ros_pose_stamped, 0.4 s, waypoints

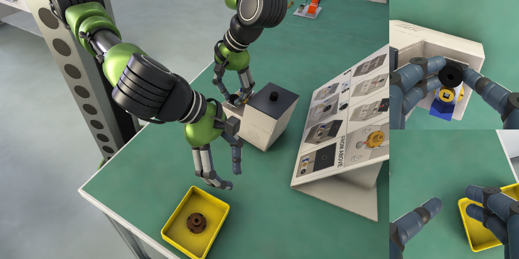R 487 -462 131, 52 -31 -80, -48 -88 3, 24, tips 0 -21 145, 12 20 146, -12 20 146. L 461 -203 114, 16 -10 -98, -92 33 -19, 17, tips 0 16 144, 12 -18 147, -12 -18 146. Base. Camera 479 -710 522, -16 65 -74, 97 24 0
right_pose: {position: {x: 0.4869, y: -0.4622, z: 0.1306}, orientation: {x: 0.920, y: -0.231, z: 0.303, w: 0.090}}
right_gripper: {position: 0.0239}
right_thumb: {thumb_x: 0.0000, thumb_y: -0.0212, thumb_z: 0.1451}
right_index: {index_x: 0.0115, index_y: 0.0197, index_z: 0.1465}
right_middle: {middle_x: -0.0115, middle_y: 0.0199, middle_z: 0.1464}
left_pose: {position: {x: 0.4610, y: -0.2032, z: 0.1142}, orientation: {x: -0.571, y: 0.815, z: -0.089, w: 0.038}}
left_gripper: {position: 0.0172}
left_thumb: {thumb_x: 0.0000, thumb_y: 0.0163, thumb_z: 0.1440}
left_index: {index_x: 0.0115, index_y: -0.0176, index_z: 0.1465}
left_middle: {middle_x: -0.0115, middle_y: -0.0183, middle_z: 0.1464}
base: {forward: 0.0000, left: 0.0000, turn_left: 0.000}

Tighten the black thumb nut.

right_pose: {position: {x: 0.4871, y: -0.4621, z: 0.1305}, orientation: {x: 0.920, y: -0.231, z: 0.303, w: 0.090}}
right_thumb: {thumb_x: 0.0000, thumb_y: -0.0213, thumb_z: 0.1450}
right_middle: {middle_x: -0.0115, middle_y: 0.0193, middle_z: 0.1462}
left_pose: {position: {x: 0.4639, y: -0.2012, z: 0.1143}, orientation: {x: -0.124, y: 0.988, z: -0.055, w: 0.078}}
left_gripper: {position: 0.0024}
left_thumb: {thumb_x: 0.0000, thumb_y: 0.0099, thumb_z: 0.1422}
left_index: {index_x: 0.0115, index_y: -0.0116, index_z: 0.1444}
left_middle: {middle_x: -0.0115, middle_y: -0.0118, middle_z: 0.1441}
base: {forward: 0.0000, left: -0.0002, turn_left: 0.000}
